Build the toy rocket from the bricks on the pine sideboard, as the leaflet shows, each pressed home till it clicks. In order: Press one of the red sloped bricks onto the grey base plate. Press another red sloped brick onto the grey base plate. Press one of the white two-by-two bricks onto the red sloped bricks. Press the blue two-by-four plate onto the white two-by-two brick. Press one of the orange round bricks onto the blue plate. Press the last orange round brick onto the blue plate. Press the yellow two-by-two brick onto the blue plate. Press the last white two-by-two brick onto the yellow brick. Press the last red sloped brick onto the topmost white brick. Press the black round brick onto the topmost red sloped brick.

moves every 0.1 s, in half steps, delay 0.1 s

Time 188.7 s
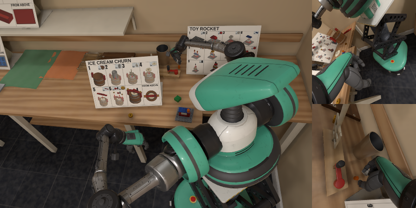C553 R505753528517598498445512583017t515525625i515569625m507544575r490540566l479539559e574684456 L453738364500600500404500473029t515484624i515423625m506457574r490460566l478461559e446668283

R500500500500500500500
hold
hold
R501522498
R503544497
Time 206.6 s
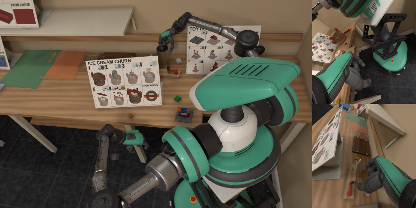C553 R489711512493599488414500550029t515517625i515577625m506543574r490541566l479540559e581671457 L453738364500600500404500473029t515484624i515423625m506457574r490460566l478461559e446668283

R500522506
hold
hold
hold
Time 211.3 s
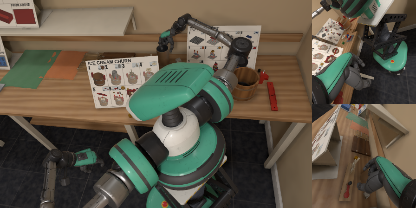C553 R489715515492599488413499549029t515517625i515577625m506543574r490541566l479540559e577679456 L401738343500600500411500454029t515484624i515423625m506457574r490460566l478461559e412668263

R558500505500504500500 B510513510
R557498503500504500500 B510513510
R554498504498504499500 B510513509
R550500504498504499500 B509512509
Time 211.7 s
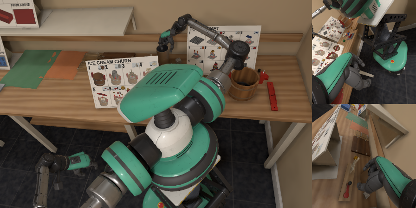C553 R489715515492599489413499549029t515517625i515577625m506543574r490541566l479540559e573681453 L395738339500600500413500451029t515484624i515423625m506457574r490460566l478461559e407668259

R550500504 B509512509
R550500504501502498500 B509511509
R548500504501504498500 B508511508
R542500503 B508510508
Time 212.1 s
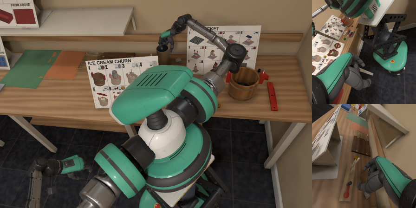C553 R489715515493599488413499549029t515517625i515577625m506543574r490541566l479540559e569682450 L389738336500600500414500449029t515484624i515423625m506457574r490460566l478461559e403668256

R542500503500504500500 B507510507
R540498503 B507509507
R537500504 B506509506
R535500503500502500500 B506508506
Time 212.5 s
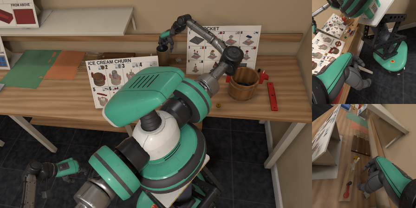C553 R489715515493599488413500549029t515517625i515577625m506543574r490541566l479540559e566683447 L384738333500600500415500447029t515484624i515423625m506457574r490460566l478461559e400668254

R531500503e510510491 B506507505
R527498502500502500500e510510491 B505506505
R525500503498502499500e509508493 B505506505
R521498502e509502493 B504506504
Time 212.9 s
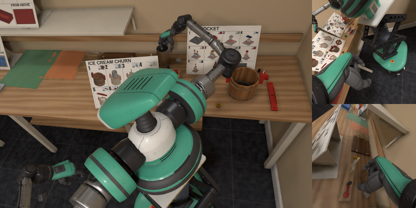C553 R489715515493599488413500549029t515517625i515577625m506543574r490541566l479540559e563685446 L381738331500600500416500446029t515484624i515423625m506457574r490460566l478461559e398669252

R522498500500502500500e508502495 B504505503
R517498500e508504495 B502504503
R514500501e504502495 B502503503
R510502502e503502499 B502502502
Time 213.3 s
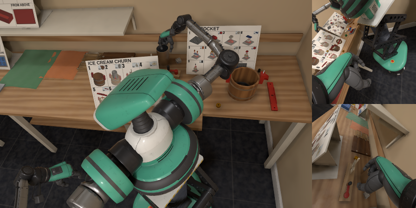C553 R489714515493599488413500549029t515517625i515577625m506543574r490541566l479540559e561686444 L378738329500600500416500445029t515484624i515423625m506457574r490460566l478461559e397668250

R506500500e503500499
Re501502498
hold
hold
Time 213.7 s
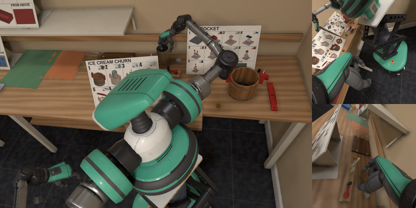C553 R488715515493599488413500549029t515517625i515577625m506543574r490541566l479540559e560686444 L378738329500600500417500445029t515484624i515423625m506457574r490460566l478461559e396668250

hold
hold
R496498499
R475494492
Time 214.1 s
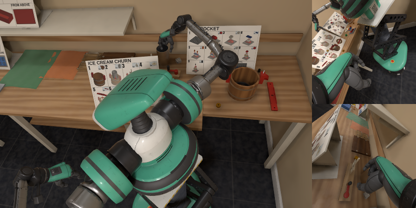C553 R489715515493599488413500549029t515517625i515577625m506543574r490541566l479540559e560686444 L378738329500600500417500445029t515484624i515423625m506457574r490460566l478461559e396668250

R449488489501502498500
R420484501496508499500
R400486519493510502500
R392500540493508502500
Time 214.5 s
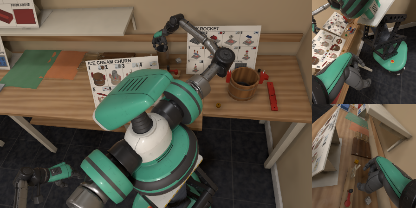C553 R477712515493599486414501551029t515517625i515577625m506543574r490541566l479540559e557684448 L378738329500600500417500445029t515484624i515423625m506457574r490460566l478461559e396668250

R394516551496504500500
R402534554496500500500
R409550553496498500500
R420572546497498501500e411500536
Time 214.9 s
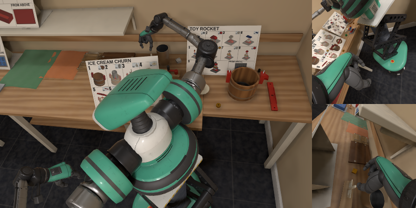C553 R456716524493598482415503553029t515517625i515577625m506543574r490541566l479540559e539680460 L378738329500600500417500445029t515484624i515423625m506457574r490460566l478461559e396668250

R430588537497498501500e419508526
R446600528497496501500
R459606523497496501500
R472600517497498501500
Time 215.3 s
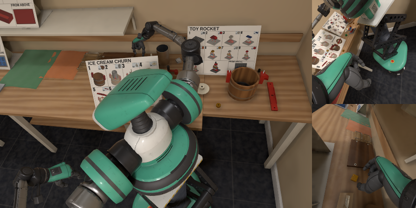C553 R442734531493597478414505550029t515517625i515577625m506543574r490541566l479540559e522682466 L378738329500600500417500445029t515484624i515423625m506457574r490460566l478461559e396668250

R480588512498498499500
R491568507498498499500
R494548504
R499526502
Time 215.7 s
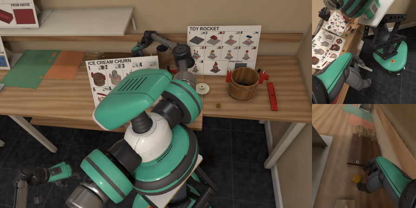C553 R439751533494597476413507549029t515517625i515577625m506543574r490541566l479540559e511690467 L378738329500600500417500445029t515484624i515423625m506457574r490460566l478461559e396668250

hold
hold
hold
hold
R501514498
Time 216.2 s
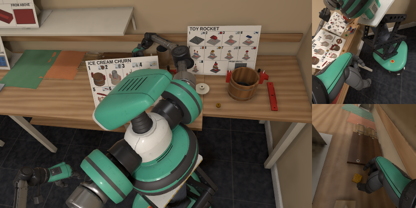C553 R439753533493597476413506549029t515517625i515577625m506543574r490541566l479540559e510691467 L378738329500600500417500445029t515484624i515423625m506457574r490460566l478461559e396668250

R502530494
R499540491
R497538490
R497530492e498506499
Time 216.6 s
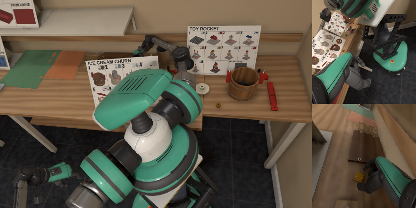C553 R439758532493597476413506549029t515517625i515577625m506543574r490541566l479540559e510693467 L378738329500600500417500445029t515484624i515423625m506457574r490460566l478461559e396668250

R498522495e498502499
R499512497
hold
hold
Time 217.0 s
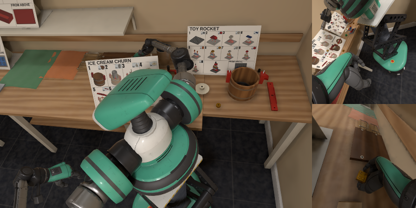C553 R438763531494597476413506549029t515517625i515577625m506543574r490541566l479540559e509694467 L378738329500600500417500445029t515484624i515423625m506457574r490460566l478461559e396668250

hold
R501500498t500506500i500495500
hold
R501500498t500506500i500495500
R499498497t500505500i500495500
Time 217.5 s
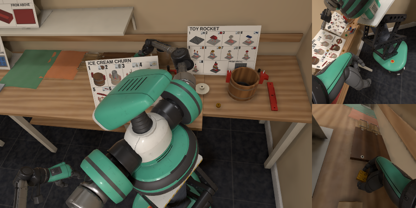C553 R438763531493597476413506549023t515521625i515573625m506543574r490541566l479540559e510694466 L378738329500600500417500445029t515484624i515423625m506457574r490460566l478461559e396668250

Rt500505500i500495500
Rt500504500i500495500
Rt500501500i500499500
R500498500t501515496i502485496m500500499r500500499l500500499
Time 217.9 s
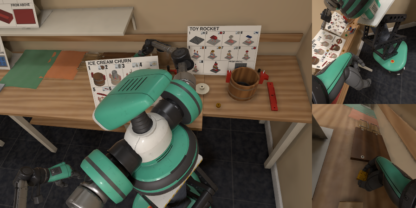C553 R438763531494597476413506549016t515525625i515569626m506543574r490541566l479540559e510694467 L378738329500600500417500445029t515484624i515423625m506457574r490460566l478461559e396668250

R500490500t503529489i504472489m500500497r500500497l500500497
R500482500t504538483i506464483
R500476500t504536484m500500497r500500497l501500498
R502476501t504537484i507463483m500500497r500500497l501501498
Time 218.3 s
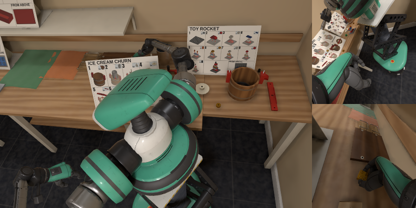C553 R438761531493597476413506549013t515528624i515568625m506543572r490541563l479540557e511694467 L378738329500600500417500445029t515484624i515423625m506457574r490460566l478461559e396668250

R502478501m500500497l501501498
R500484500m500500497r500500497l500500498
R498490499m500500497l500500498
R500496500m500500497r500501497l500500498
